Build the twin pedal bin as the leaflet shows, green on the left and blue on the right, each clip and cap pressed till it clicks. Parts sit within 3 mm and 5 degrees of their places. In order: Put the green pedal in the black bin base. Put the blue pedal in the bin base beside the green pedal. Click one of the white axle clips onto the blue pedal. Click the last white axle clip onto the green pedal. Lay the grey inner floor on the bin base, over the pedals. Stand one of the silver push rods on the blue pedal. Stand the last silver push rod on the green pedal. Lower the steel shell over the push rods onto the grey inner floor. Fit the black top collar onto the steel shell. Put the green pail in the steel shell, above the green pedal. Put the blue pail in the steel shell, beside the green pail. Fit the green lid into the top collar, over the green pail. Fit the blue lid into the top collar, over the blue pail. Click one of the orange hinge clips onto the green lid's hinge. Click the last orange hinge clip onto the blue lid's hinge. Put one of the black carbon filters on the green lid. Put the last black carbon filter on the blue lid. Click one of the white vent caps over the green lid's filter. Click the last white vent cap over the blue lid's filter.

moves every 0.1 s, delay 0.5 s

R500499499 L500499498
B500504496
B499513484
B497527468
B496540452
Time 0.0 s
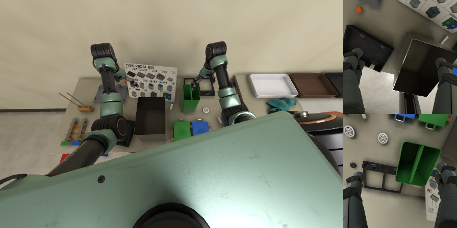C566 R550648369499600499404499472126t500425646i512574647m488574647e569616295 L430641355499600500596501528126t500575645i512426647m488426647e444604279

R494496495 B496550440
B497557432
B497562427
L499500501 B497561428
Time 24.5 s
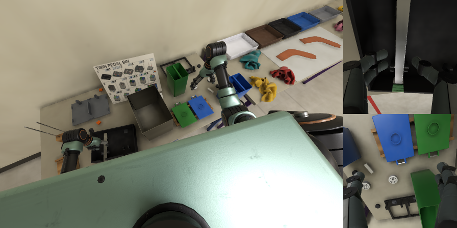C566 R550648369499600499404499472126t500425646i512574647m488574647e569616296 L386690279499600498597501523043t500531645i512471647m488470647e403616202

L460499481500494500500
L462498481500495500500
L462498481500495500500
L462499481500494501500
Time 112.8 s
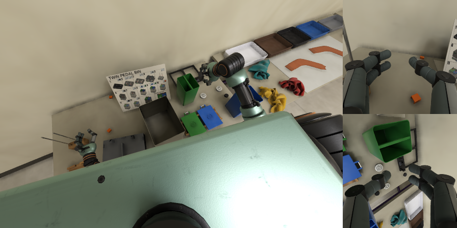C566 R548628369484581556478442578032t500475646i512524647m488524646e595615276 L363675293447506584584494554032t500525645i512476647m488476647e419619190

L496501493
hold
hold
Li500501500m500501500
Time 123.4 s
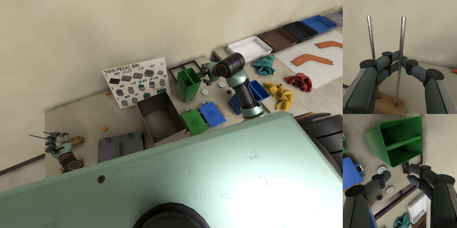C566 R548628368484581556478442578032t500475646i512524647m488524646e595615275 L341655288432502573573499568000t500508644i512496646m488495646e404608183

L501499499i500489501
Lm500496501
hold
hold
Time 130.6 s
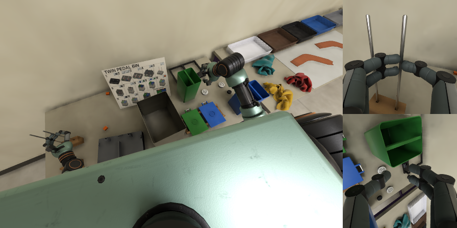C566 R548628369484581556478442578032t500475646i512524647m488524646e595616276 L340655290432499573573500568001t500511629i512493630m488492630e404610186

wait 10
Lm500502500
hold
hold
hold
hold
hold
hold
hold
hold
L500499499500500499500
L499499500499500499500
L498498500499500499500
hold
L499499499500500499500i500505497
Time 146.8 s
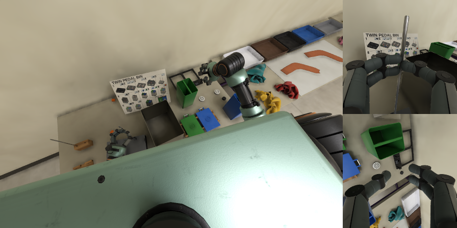C566 R548628369484581556478442578032t500475646i512524647m488524646e594615276 L433656296512505599599495488000t500510629i512494630m488493631e441612171

hold
hold
hold
L500498499
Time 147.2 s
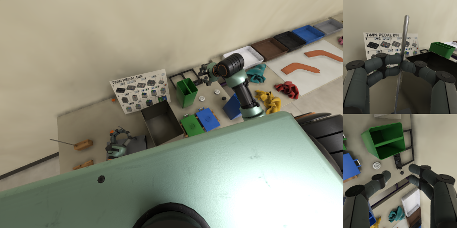C566 R548629369484581556478442578032t500475646i512524647m488524646e594616276 L433656296512505599599495488000t500510629i512494630m488493631e441612172

hold
L500498499501500500500
L500498499502500500500
L500499500502500500500
L500499500502500500500
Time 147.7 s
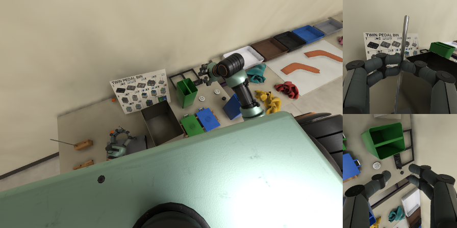C566 R548629368484581556478442578032t500475646i512524647m488524646e594616276 L433656296512505599599495488000t500510629i512494630m488493630e441612172

hold
L500499499501500500500m500502499
L500499499501500500500
hold
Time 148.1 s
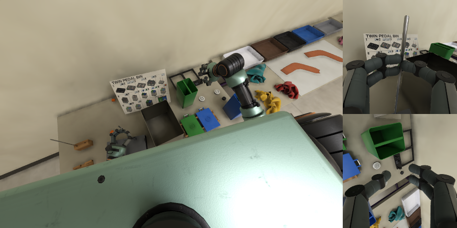C566 R548629368484581556478442578032t500475646i512524647m488524646e594616276 L433655296512504599599495488000t500510629i512494630m488493630e441612172

hold
hold
hold
hold
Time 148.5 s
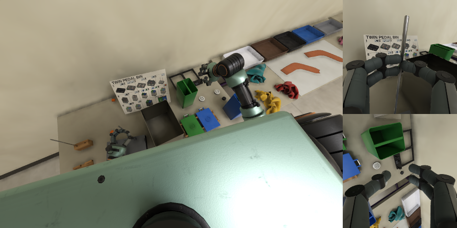C566 R548629368484581556478442578032t500475646i512524647m488524646e594616276 L433655296512502599599495488000t500510629i512494630m488493631e442612172

R500500499 L500500499
hold
R500501499 L500501499
Re500503500 L500501499e499502499
R500501499 L500501499e499503499
R500501499 L500501499e499503499
R500501499 L500502499e500502500
R499502499 Le500503500
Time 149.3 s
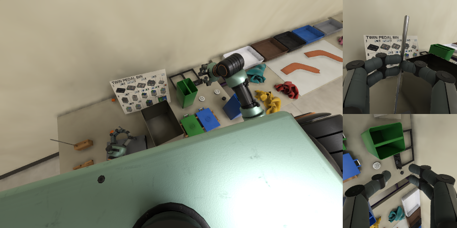C566 R548629369484581556478442578032t500475646i512524647m488524646e594616276 L433656296512502599599495488000t500510629i512494630m488493631e442612172

R499502499 L500502499
R500502499 L500503499
R500502499e501503500 L500503499e499504500
R500503498e501505500 L499503499e499505499
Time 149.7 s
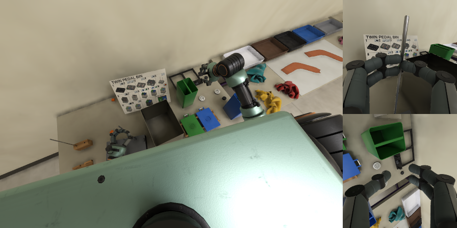C566 R548629369484581556478442578032t500475646i512524647m488524646e595615276 L433655296512502599599495488000t500510629i512494630m488493631e442612172

R500503499e500505501 L499503499e499505499
R500503499e500504500 L500503499e500504500
R500504499e500504500 L500504499e500504500
R500504499e500505500 L500504499e500505500
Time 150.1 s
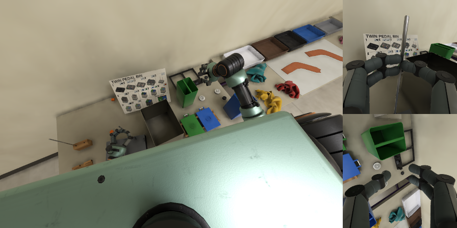C566 R548629369484581556478442578032t500475646i512524647m488524646e594616276 L433656296512502599599495488000t500510629i512494630m488493631e442613173

R500503499e500505500 L500504499e500505500
R500504499e500505500 L500504499e500505500
R500504499e500505500 L500504499e500505500
R500504499e500505500 L500504499i500505497m500501500e500505500
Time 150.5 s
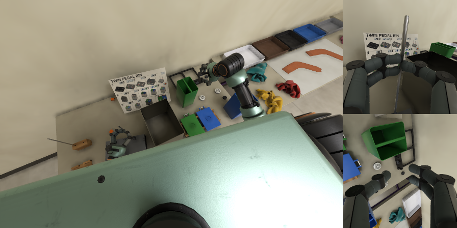C566 R548629368484581556478442578032t500475646i512524647m488524646e594616276 L433655296512502599599495488000t500510629i512494630m488493631e442612172

R500504499e500505500 L500504499e500505500
R500504499e500505500 L500505499e500505500
R500505499e500506500 L500505499e500506500
R500505499e500506500 L500504499e500506500
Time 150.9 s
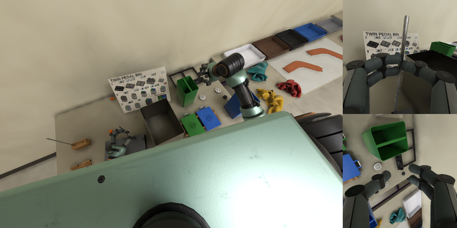C566 R548629369484581556478442578032t500475646i512524647m488524646e594616276 L433655296512502599599495488000t500510629i512494630m488493631e441613172

R500504499e500506500 L500504499e500505500
R500504499e500506500 L500505499e500506500
R499504499e500506500 L500505499e500506501
R499505499e499506500 L500505499e500506501
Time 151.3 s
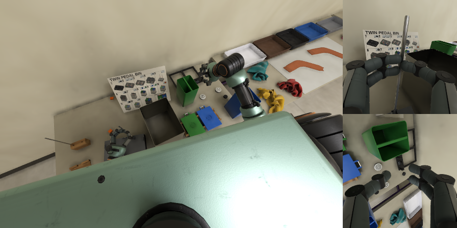C566 R548629369484581556478442578032t500475646i512524647m488524646e594616276 L433655296512502599599495488000t500510629i512494630m488493631e442612172

R500505499e500506499 L500505499e500506501
R500505499e500506500 L500505499e500506500
R500505498e500506500 L500505499e500506500
R500504499e500506500 L500505499e500506500
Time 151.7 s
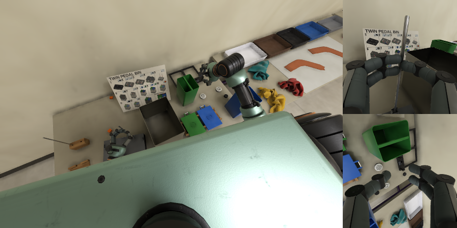C566 R548629369484581556478442578032t500475646i512524647m488524646e594615276 L433655296512502599599495488000t500510629i512494630m488493631e442612172

R500504499e500505500 L499505499e499506501
R500504499e500505500 L499505499e499505501
R500505499e500505499 L500505500e500506500
R500505499e500506500 L500504500e500506500
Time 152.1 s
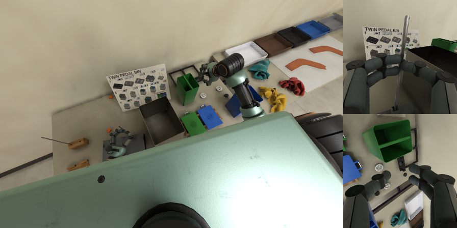C566 R548629369484581556478442578032t500475646i512524647m488524646e594616276 L433655296512502599599495488000t500510629i512494630m488493631e442612172

R500505499e500506500 L500504499e500505500
R500504499e500505500 L500504499e500505500
R500503499e500505500 L500504499e500505500
R500503499e500505500 L500504499e500505500
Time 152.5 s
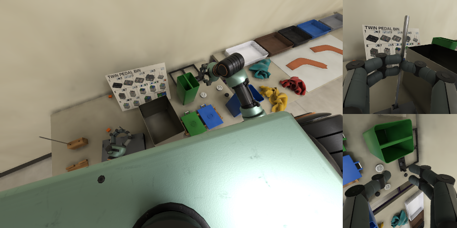C566 R548629368484581556478442578032t500475646i512524647m488524646e594616276 L433656296512502599599495488000t500510629i512494630m488493631e441613172

R500503499e500504500 L500504499e500504500
R500504499e499504500 L500504499e500504500
R500504499e499504499 L500503499e500504500
R499503499e500504500 L500503499e500504500
